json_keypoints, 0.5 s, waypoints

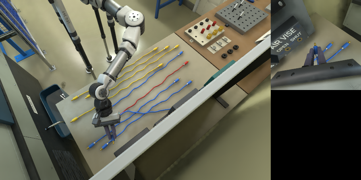R 927 -296 81, 67 -25 -70, -43 -90 -10, 13. Base. Camera 1066 -259 769, -35 24 -90, 58 82 -1
{"arm": {"points": [847.0, -266.2, 165.4, 934.2, -280.7, 82.6, 919.8, -310.7, 79.4]}, "base": [0.0, 0.0, 0.000]}

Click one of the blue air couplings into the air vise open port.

{"arm": {"points": [848.4, -216.8, 181.5, 933.6, -210.8, 96.5, 932.2, -230.7, 96.1]}, "base": [0.0, -0.3, 0.000]}
